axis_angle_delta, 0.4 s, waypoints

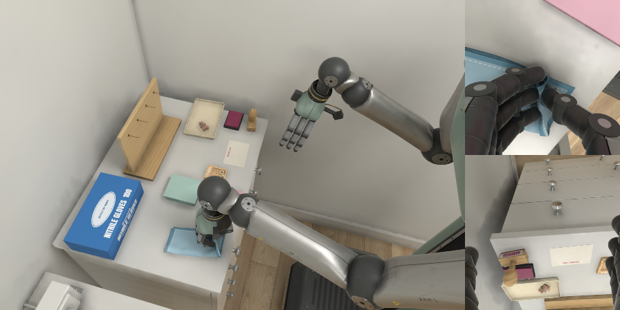R 419 -260 926, 25 0 -97, 0 100 0, 126, tips 0 -75 145, 23 74 147, 0 74 147, -23 74 147. L 567 102 820, 1 1 -100, -92 -39 -1, 0, tips 0 8 144, 23 -7 146, 0 -10 147, -23 -7 146. Camera 452 456 1714, 12 -57 -81, -97 -26 4

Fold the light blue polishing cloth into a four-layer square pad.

right position: 0.0 0.0 0.0
left position: 0.0 0.1 1.3; gripper: 0.0; thumb: 0.0 -0.1 0.0; index: 0.0 0.0 0.0; middle: 0.0 0.3 -0.1; ring: 0.0 0.0 0.0
